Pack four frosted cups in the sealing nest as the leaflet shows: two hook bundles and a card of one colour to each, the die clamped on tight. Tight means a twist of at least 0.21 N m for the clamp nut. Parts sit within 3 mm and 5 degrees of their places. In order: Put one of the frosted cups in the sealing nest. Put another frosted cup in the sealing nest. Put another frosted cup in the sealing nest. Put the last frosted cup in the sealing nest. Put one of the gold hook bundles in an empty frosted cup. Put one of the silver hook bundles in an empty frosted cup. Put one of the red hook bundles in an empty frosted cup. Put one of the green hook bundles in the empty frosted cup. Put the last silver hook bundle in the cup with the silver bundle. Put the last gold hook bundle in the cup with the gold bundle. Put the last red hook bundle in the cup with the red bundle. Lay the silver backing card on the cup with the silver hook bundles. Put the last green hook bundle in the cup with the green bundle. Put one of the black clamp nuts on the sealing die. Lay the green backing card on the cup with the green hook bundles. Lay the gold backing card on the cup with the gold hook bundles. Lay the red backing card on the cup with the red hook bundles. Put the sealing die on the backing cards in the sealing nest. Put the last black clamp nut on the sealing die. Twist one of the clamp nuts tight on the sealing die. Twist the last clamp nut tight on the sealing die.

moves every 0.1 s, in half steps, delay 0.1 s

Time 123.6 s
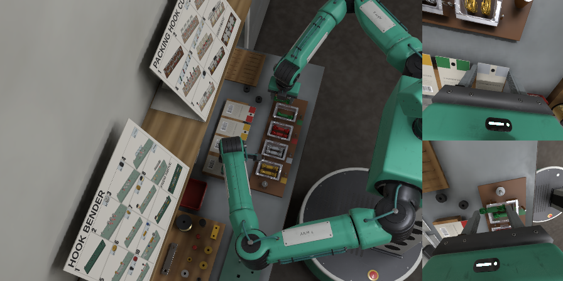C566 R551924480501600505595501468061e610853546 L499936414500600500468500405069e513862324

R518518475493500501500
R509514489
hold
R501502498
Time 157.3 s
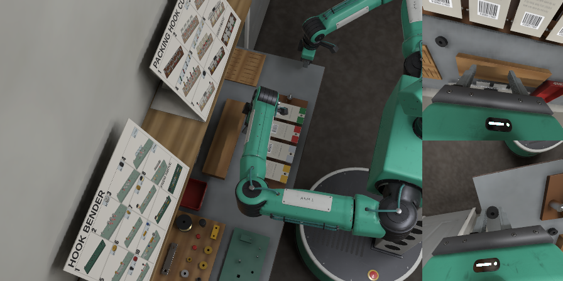C566 R578928526500600500468500405026e663848555 L512920457472596508470500404074e514854361

L389504518508500521500
L390508520506500520500
L391512523506500520500
L391518523507500519500
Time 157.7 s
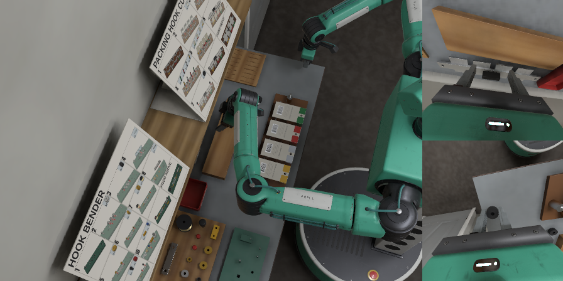C566 R578928526500600500468500405026e663848555 L490921461460591512471499404074e514853363

L403520520506500516500
L418518516505500513500
L443514514505500509500
L467512509
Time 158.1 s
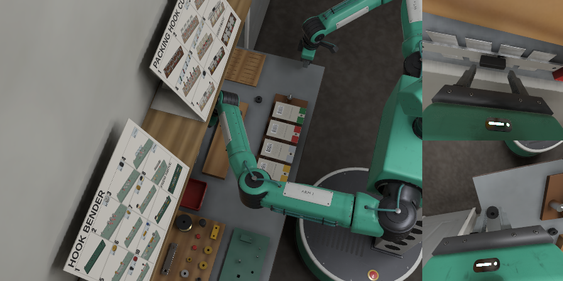C566 R578928526500600500468500405026e663848555 L466926465449585515471499404074e516856368

L487510505501500503500
L497506501
L501502498
hold
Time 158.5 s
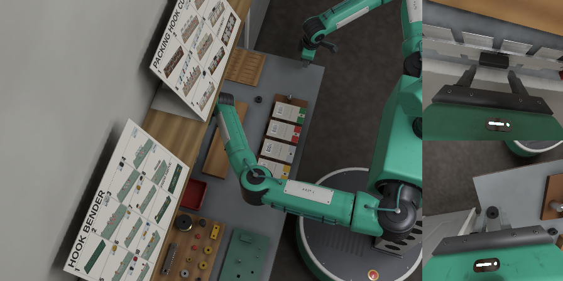C566 R578928526500600500468500405026e663848555 L463928467448584515471499404074e517858371

hold
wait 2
L503516497502500501506
L503532497
L503534497
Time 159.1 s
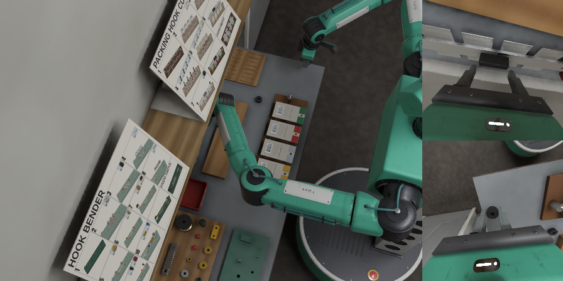C566 R578928526500600500468500405026e663848555 L463928467448584515471500404074e518859371

L503524499
L503512499
hold
L502498496
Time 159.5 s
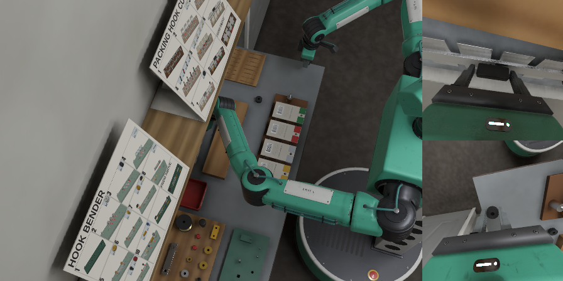C566 R578928526500600500468500405026e663848555 L463936467448584516471500404080e519862372

hold
L501498498500500500475
hold
hold
hold
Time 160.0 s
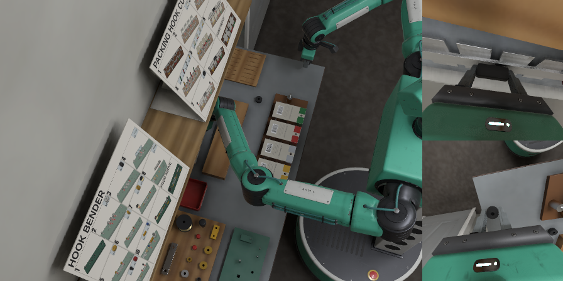C566 R578928526500600500468500405026e663848555 L463936467448584516472500404070e519862372

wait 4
L503496499
hold
hold
L502478496
L507458494
L529436489
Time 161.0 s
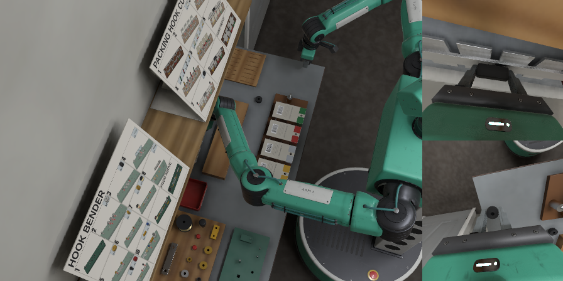C566 R578928526500600500468500405026e663848555 L464935467448584515471500404070e518862372

L559428481e482468463
R503496497 L577434476
L586448475500502500500
L590458475
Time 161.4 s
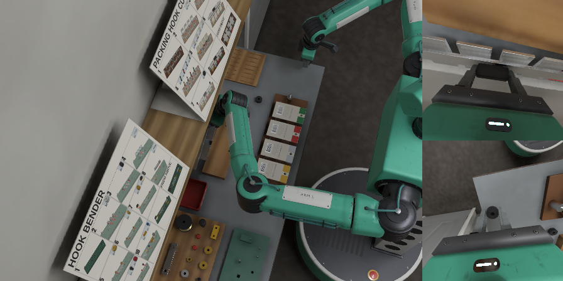C566 R578928526500600500468500405026e663848555 L477921463448584516471500404070e515855364

L596464473
L596468471502502501500
L596470471
L595476469500502500500
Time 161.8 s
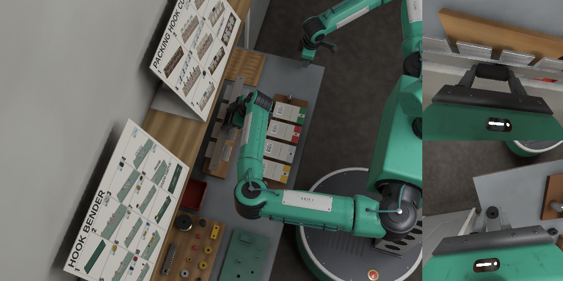C566 R578928526500600500468500405026e663848555 L497914458448584517470500405070e513850358

L595482469
L598486468500502500500
L601490467
L601496467499502502500e502514510
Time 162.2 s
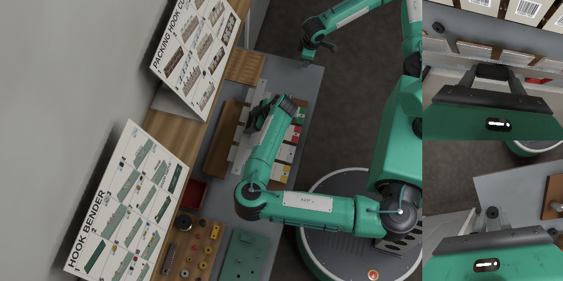C566 R578928526500600500468500405026e663848555 L518911451448584517469500405070e512848357

L597504470499504502500
L587512473
L569520479
L546522486
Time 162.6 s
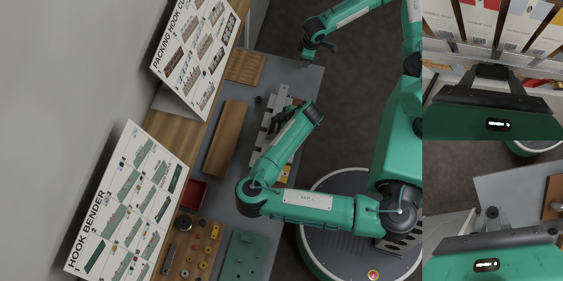C566 R578928526500600500468500405026e663848555 L535913446448584517468500405070e513851360

L526518492
L511508494
L506500496
hold
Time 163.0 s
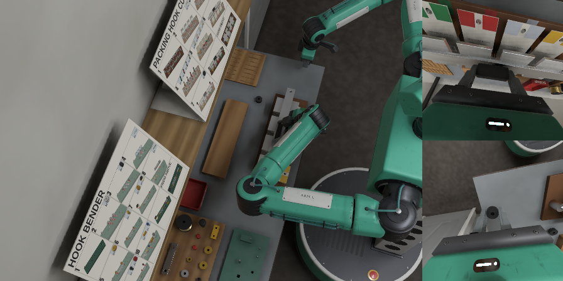C566 R578928526500600500468500405026e663848555 L542918444448584517468499405070e514855363

hold
L501494498502500501500
hold
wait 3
L503498497
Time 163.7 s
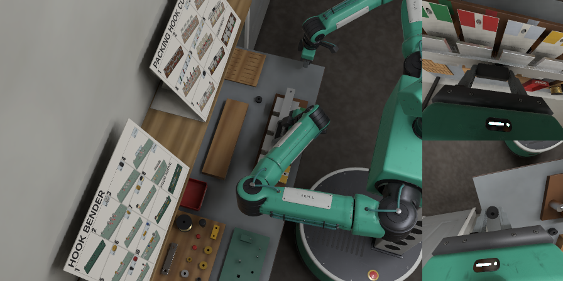C566 R578928526500600500468500405026e663848555 L542918444448584518468500405070e514855362

L502502495
L502504495
L502504496
L503504497
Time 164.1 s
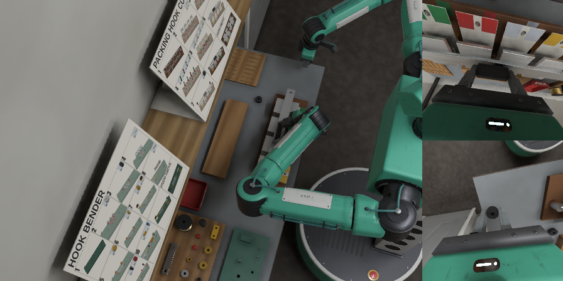C566 R578928526500600500468500405026e663848555 L542920444448584518468500405070e514856362

L503502497
hold
hold
hold
L503502497
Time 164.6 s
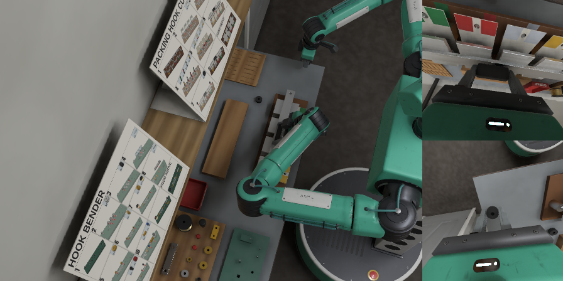C566 R578928526500600500468500405026e663848555 L542921444448584518468500405070e515857362

L503512497
L503514499
L503510499
L503508497
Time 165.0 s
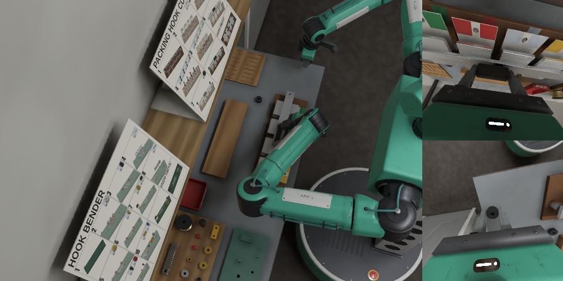C566 R578928526500600500468500405026e663848555 L542924444448584518468500405070e515858363

L502506496
hold
L501496498
hold
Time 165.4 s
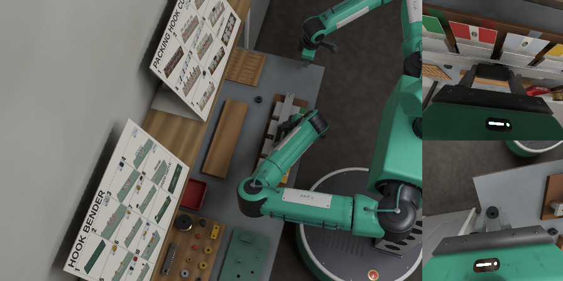C566 R578928526500600500468500405026e663848555 L542927444448584518468500405070e515860363

hold
hold
L502498496500500500514
L502498496500500500508
hold
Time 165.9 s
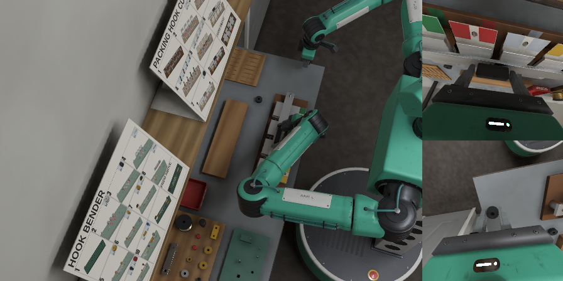C566 R578928526500600500468500405026e663848555 L542927444448584518468500405080e515860363

L501498498
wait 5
L502500496
hold
hold
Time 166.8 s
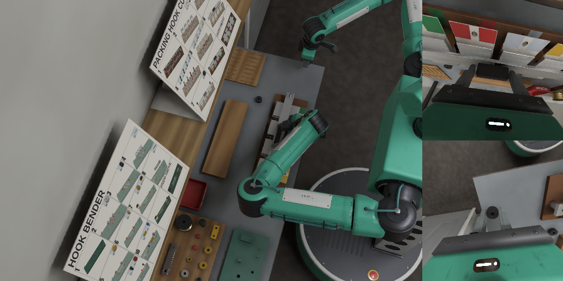C566 R578928526500600500468500405026e663848555 L542926444448584518468500405078e515860363

hold
L499478497
L499456497
L499432502
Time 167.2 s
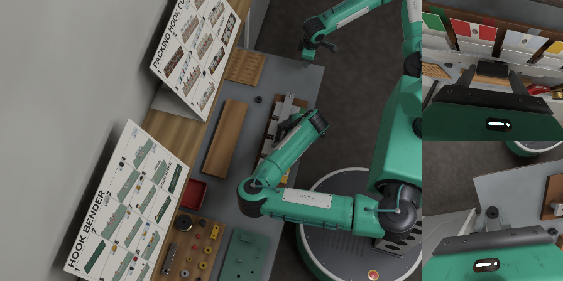C566 R578928526500600500468500405026e663848555 L542923444448584518468500405078e515859363

L497418512500500496500
L488434541495500487500e501472516
L479466570492500479500
L477500589490500474500
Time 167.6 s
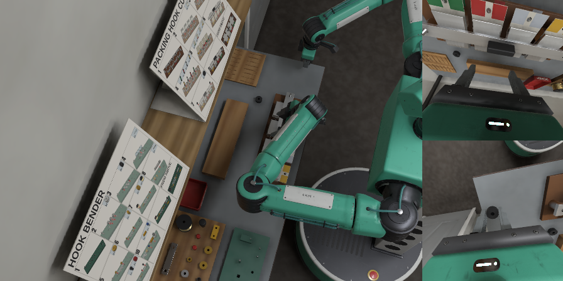C566 R579928526500600500468500405026e663848555 L540910450454587516468500405078e514851364

L478522593489500471500
L479536589490500469500
L476544586491500467500
L477548584491500467500
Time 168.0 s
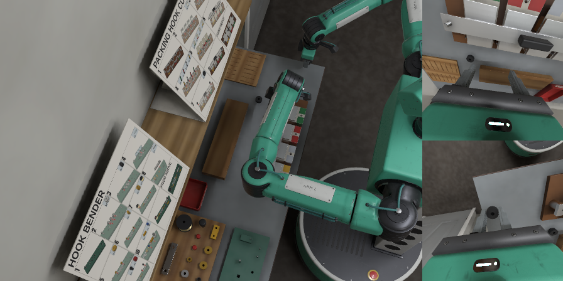C566 R578928526500600500468500405026e663848555 L534915471475597507468499405078e519854376

L480550579492500470500
L482552569493500477500
L485548557497500483500
L490538537498500490500
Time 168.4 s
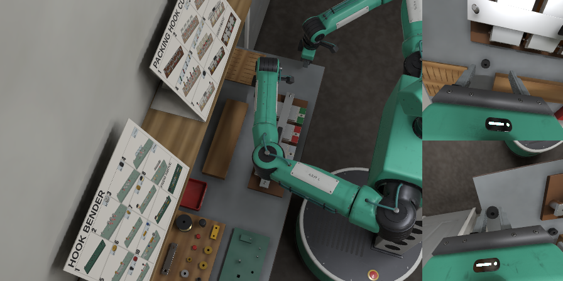C566 R578928526500600500468500405026e663848555 L530925486495600501468499405078e529861392

L492528518500500496500
L495516506
L498508499
hold
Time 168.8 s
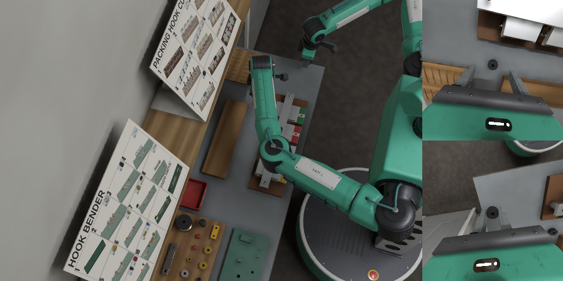C566 R578928526500600500468500405026e663848555 L528932492500600500468500405078e534865399

hold
hold
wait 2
L503502497500500500460
L503506497
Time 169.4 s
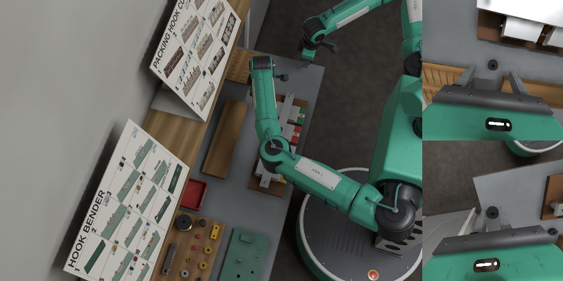C566 R578928526500600500468500405026e663848555 L528932492500600500468500405078e534865399

L503508497
L503510497
L506510496
L504510495
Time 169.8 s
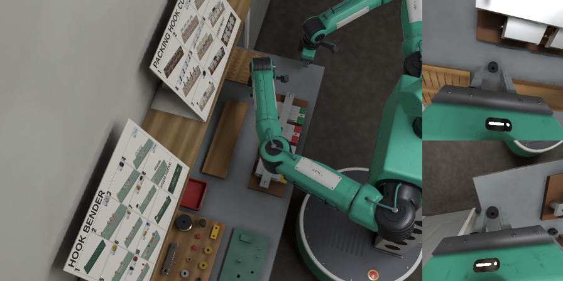C566 R578928526500600500468500405026e663848555 L528935492500600500468500405038e535866399

L502516496
L501522498
L501520498
L499516497
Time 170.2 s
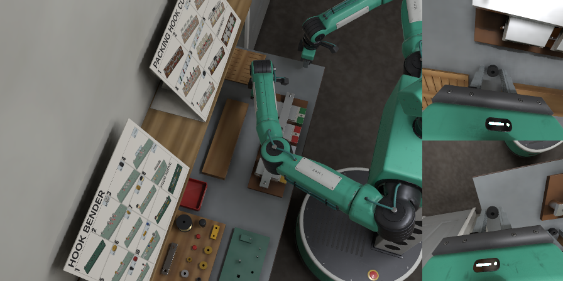C566 R578928526500600500468500405026e663848555 L529939492500600500468500405038e536868399

hold
L502500496
hold
L501498498
L501498498
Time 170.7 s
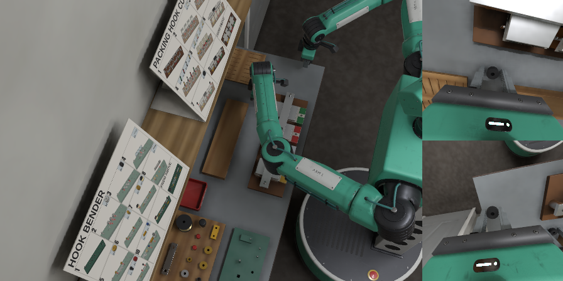C566 R578928526500600500468500405026e663848555 L529941491500600500468500405038e536869399

L501498498500500500472
hold
hold
hold
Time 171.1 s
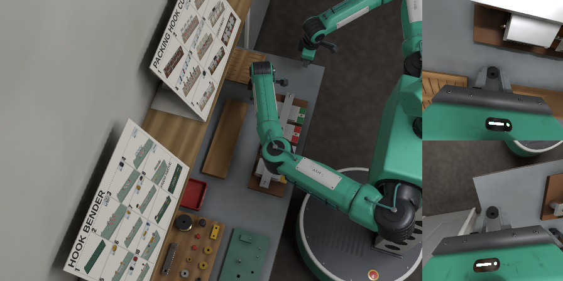C566 R578928526500600500468500405026e663848555 L529941492500600500468500405026e537869400

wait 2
R492494483 L502484486
R484490467 L501470468
R473484444 L500460443e457494445
R465478427 L500458419
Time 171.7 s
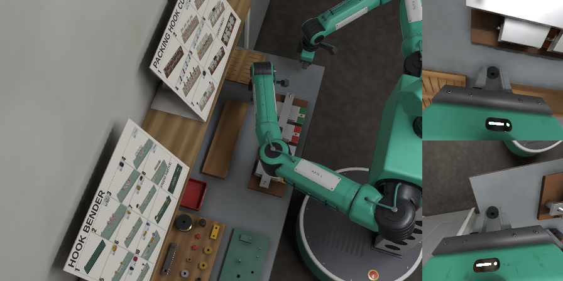C566 R577927523500600500468500405026e660849555 L529938489500600500468500405025e533868396

R460470418 L501460402
R461466416e419502499 L503462396
R459468416 L503466396
R459474416 L503468396
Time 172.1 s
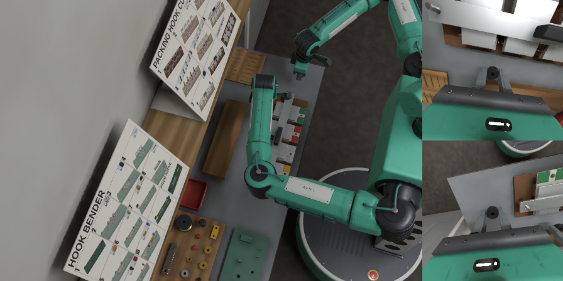C566 R568922506500600500468500405026e645851555 L529930469499600501468501405025e521866376

R463490426 L501468397
R469504442 L499470396
R481514465 L498474394
R492516483 L499480390
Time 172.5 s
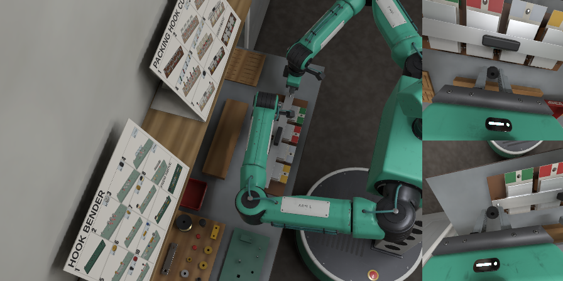C566 R561919492500600500468500405026e628853553 L529924450499600501468501405025e514863355

R499510493 L501484391
R500504496 L500486393
R499500497 L498490394
L498494394
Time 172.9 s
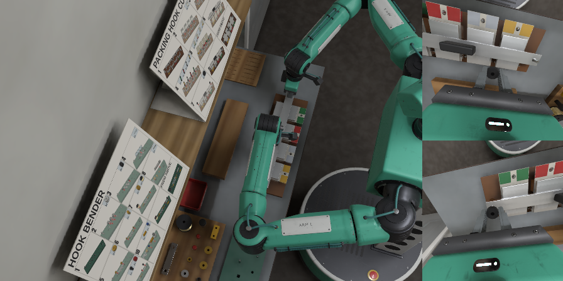C566 R559922488500600500468500405026e625855552 L529919424500600501468501405025e512860332

L499502401
L501508415
L502514442
L501514468
